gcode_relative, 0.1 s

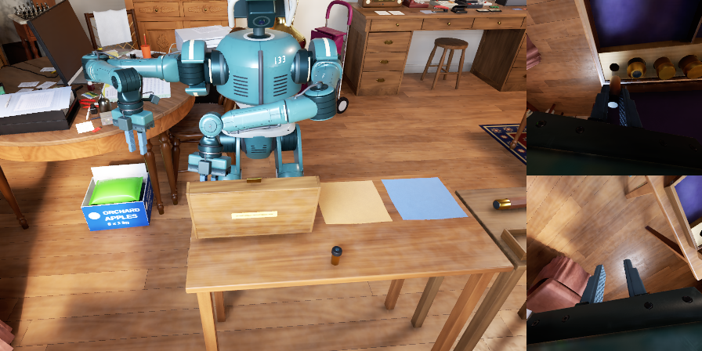R 304 -380 951, 8 -4 -100, 42 91 0, 30. L 443 -167 870, 32 -10 -94, 32 95 0, 17. Base. Camera 1253 -58 1529, -81 5 -59, 6 100 0

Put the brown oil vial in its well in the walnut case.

T2 G91 G1 X-0.3 Y-1.2 Z-5.6 A-0.1 B0.1 C0.1 S9.8
